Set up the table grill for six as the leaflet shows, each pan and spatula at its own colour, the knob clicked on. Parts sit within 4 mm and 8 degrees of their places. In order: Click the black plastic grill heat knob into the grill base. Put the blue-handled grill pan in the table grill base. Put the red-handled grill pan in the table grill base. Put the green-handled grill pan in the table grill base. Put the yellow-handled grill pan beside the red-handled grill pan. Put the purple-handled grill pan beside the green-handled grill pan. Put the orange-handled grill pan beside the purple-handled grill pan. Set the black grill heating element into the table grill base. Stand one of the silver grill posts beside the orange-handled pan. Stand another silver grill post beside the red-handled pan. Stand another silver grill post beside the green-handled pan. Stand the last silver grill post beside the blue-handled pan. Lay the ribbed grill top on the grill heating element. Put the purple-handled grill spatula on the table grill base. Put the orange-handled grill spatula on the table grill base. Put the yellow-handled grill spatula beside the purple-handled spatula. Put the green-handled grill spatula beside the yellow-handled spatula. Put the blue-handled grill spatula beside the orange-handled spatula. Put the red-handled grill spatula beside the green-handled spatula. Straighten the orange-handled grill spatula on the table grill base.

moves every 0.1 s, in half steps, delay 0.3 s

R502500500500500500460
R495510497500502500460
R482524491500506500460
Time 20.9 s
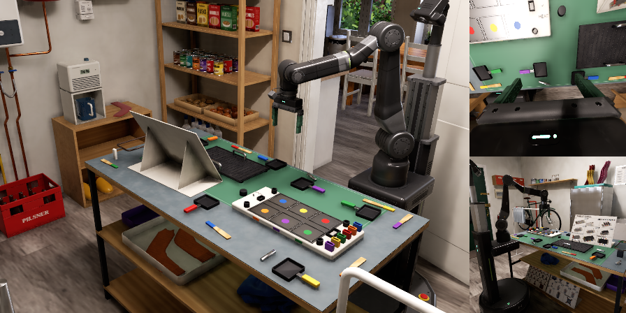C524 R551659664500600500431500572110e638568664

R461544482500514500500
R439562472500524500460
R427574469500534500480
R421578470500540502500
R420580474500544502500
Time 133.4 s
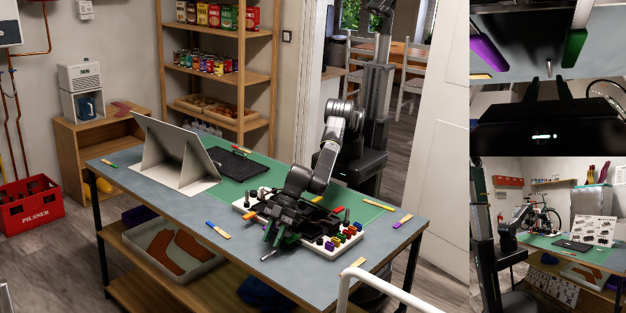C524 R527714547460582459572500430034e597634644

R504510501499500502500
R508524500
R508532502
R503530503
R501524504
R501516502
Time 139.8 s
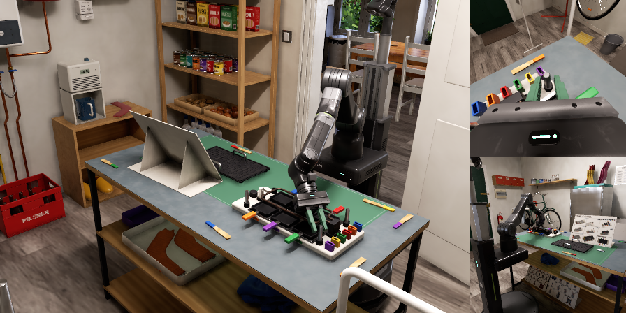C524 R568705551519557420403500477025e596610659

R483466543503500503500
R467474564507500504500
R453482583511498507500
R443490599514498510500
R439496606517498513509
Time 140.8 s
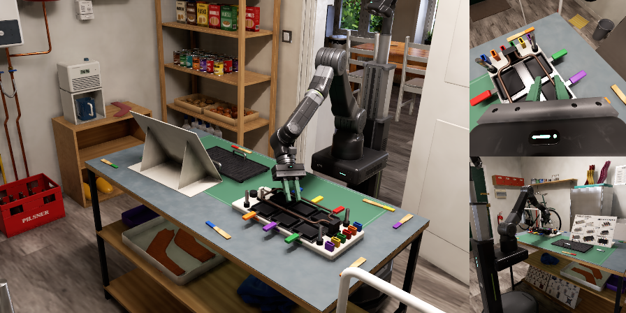C524 R549696587512571431404492475025e593594677

R429506614525498517500
R431508614526496517500
R433508615528496518500
R433506613530496518500
R433508613531496516500
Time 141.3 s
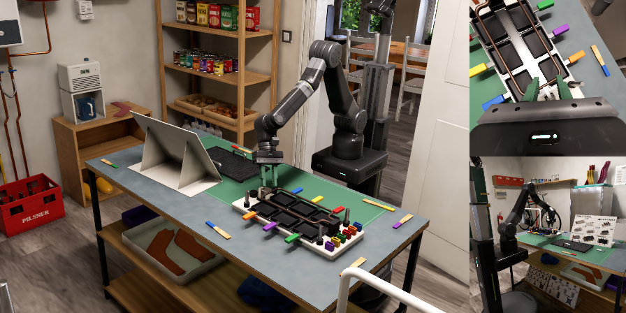C524 R530697617502585448406484469034e589588688

R429510612531494516500
R427510611531494516500
R429508612531496516500
R432506610530496518500
R432506610533494517500
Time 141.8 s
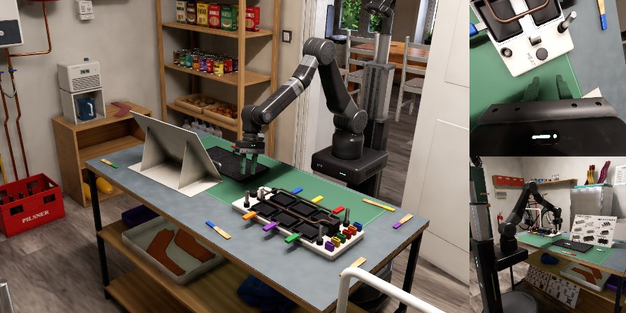C524 R511700648491596473411480459034e584587696

R432508610533494517500
R432510610531494516500
R432510610531494514500
R432510610531496514500
R432510610529496514500
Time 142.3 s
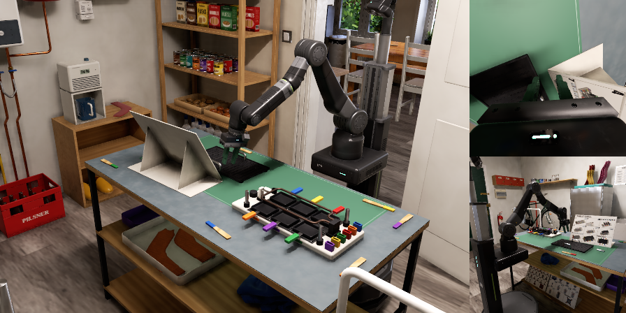C524 R492702678477597500416480449034e577590701

R434510611530496512500
R434512611530496512500
R434512609528496511500
R437510607526496511500
R437510607526496511500
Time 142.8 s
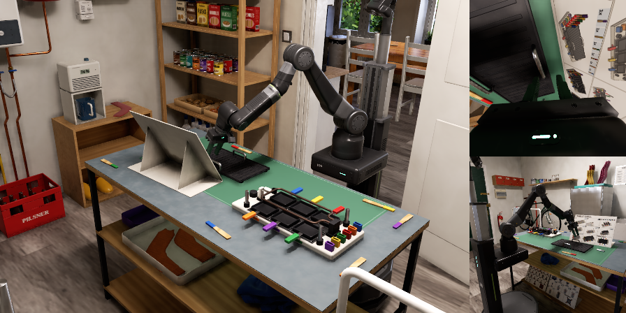C524 R473705708466591525420487441034e566596707

R435510607524496510500
R433514605522496510500
R436520601521498508500
R443522591517498506500
R451520578513498505500
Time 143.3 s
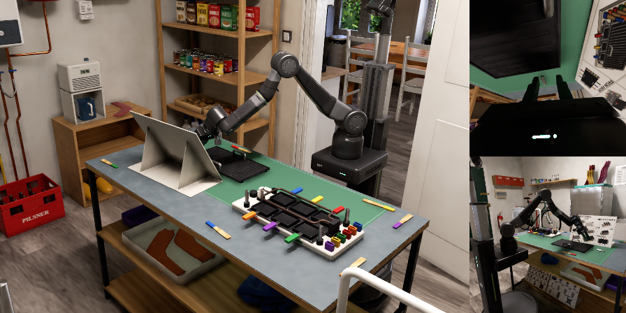C524 R455708738458579544424494436034e554605717

R464514557509498504500
R476510535505498503500
R489504518
hold
R502498501502500501500
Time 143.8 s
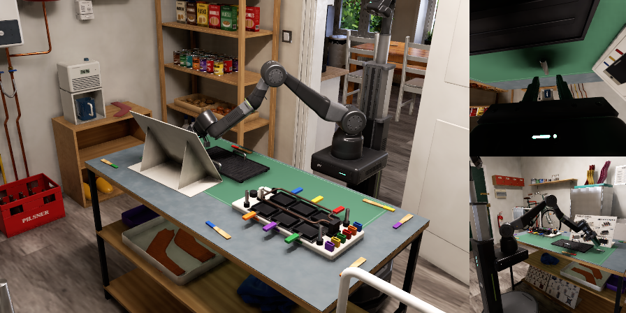C524 R442713759454572552425500434034e543617727

hold
hold
hold
hold
R505498497
R505496497
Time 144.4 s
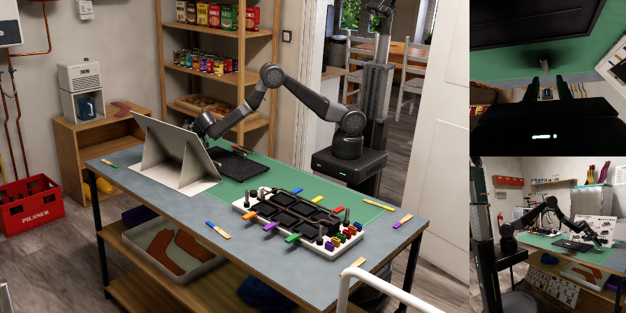C524 R441714760453571553425500434034e542619728

hold
hold
hold
R509512498499496502500
R515528498499490502500
R513532499500492500500
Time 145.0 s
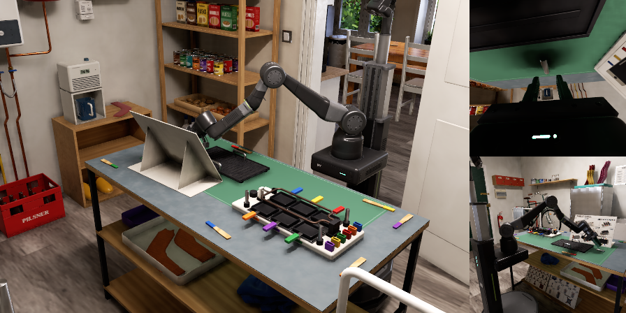C524 R441714760454571553425500434034e542619728

R506528500
R504522499
R504512499
R504504501
hold
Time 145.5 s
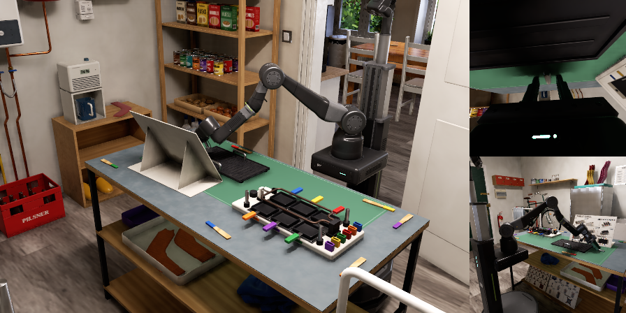C524 R443721759451571551428500431034e542620729

R502498501
R502498501500500500466
hold
hold
hold
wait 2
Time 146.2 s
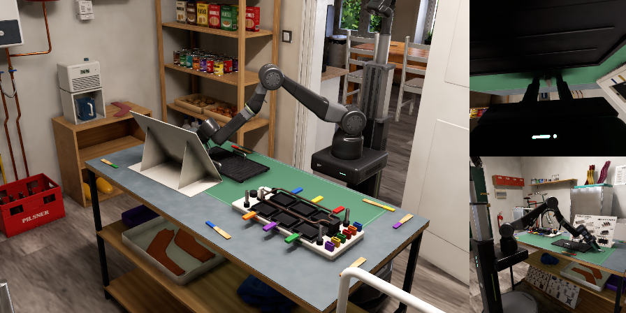C524 R443722759451571551428500431024e541622729

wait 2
R502480499
R505462497496502501500
R512444487483504502500
R520438472468510502500
R533438453450516501500
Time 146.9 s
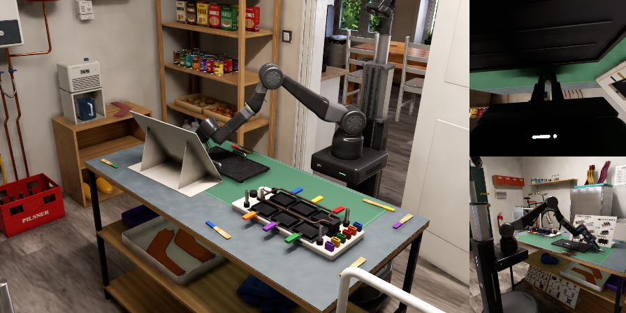C524 R443720759451571551428500431012e541621729

R544446435438522500500
R552452421433524497500
R556460413434524493500
R553470417440522491500
R548478428453518490500
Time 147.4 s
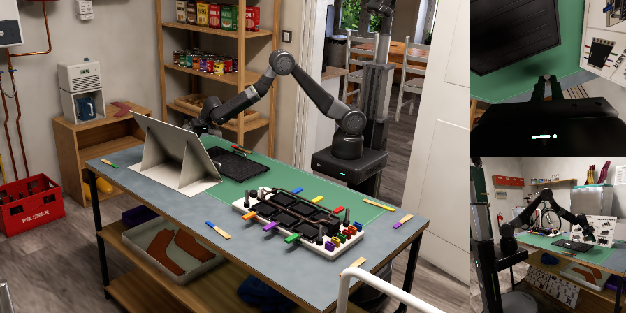C524 R451705748455586524419472448012e552605728

R538486448469512492500
R528494466483506495500
R515498483492502498500
hold
hold
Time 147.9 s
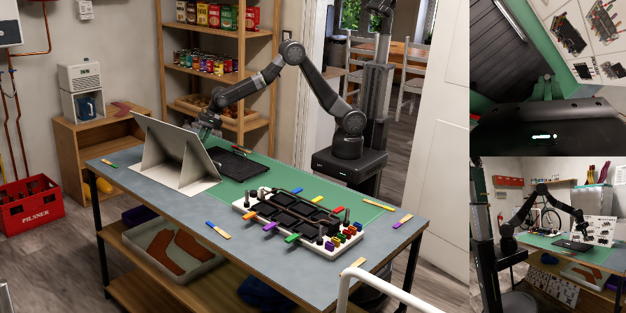C524 R463699729462592492411461477012e562594727

hold
B500506500
B500516500
B500528500
B500538500
B500547500
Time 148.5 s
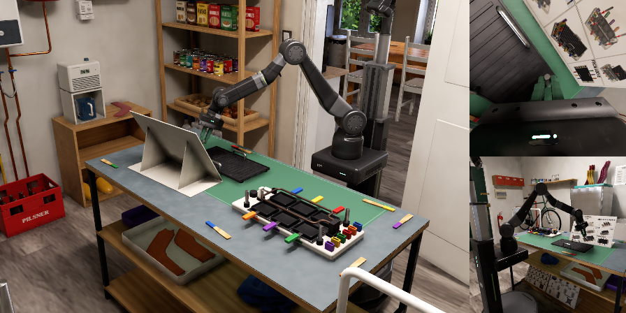C524 R464699727462592491410461478012e564594727

B500555500
B501560500
R502498499 B501564499
B500565499
B500564500
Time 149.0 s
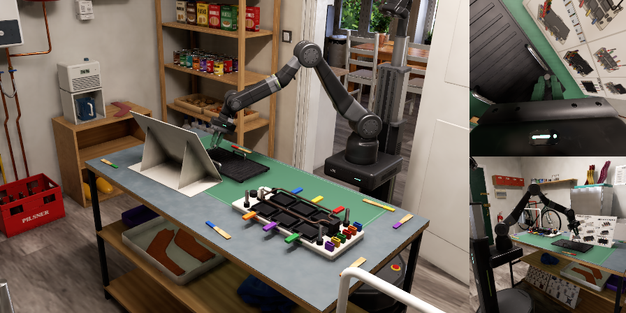C524 R479699711462592491411461478012e579593711

B500561500
B501557500
B501550500
B500542500
B500532500
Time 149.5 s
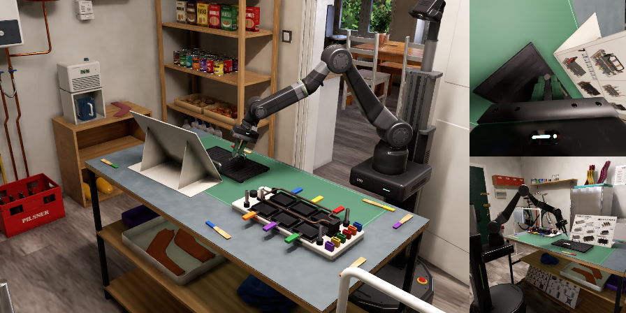C524 R503699686462592491411461478012e603594686

B500521500
B500509500
hold
hold
hold
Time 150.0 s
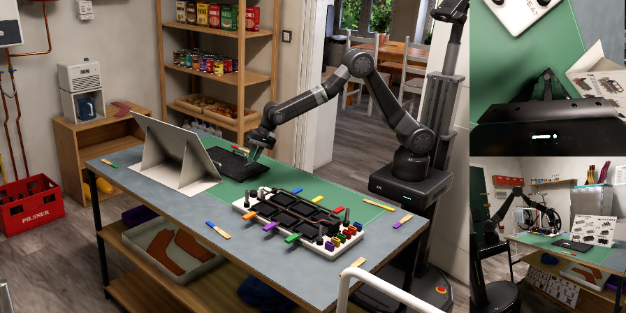C524 R518699671462592491411461478012e617594670

hold
R515496481490504497500
R529498460479508494500
R544496441462516488500
R554494427447522482500
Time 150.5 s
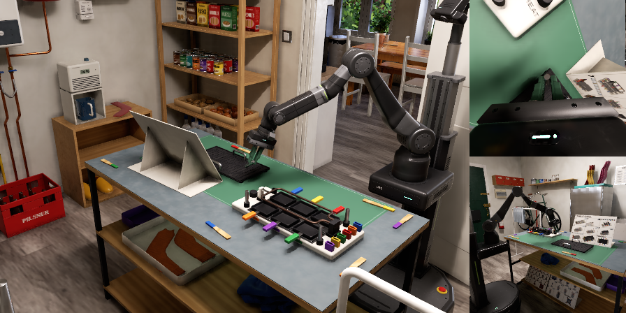C524 R518699671462592491410461478012e617594670

R556494421438526476500
R554494421435524471500
R550494426440520470500
R546496433449518472500
R539500446464512480500
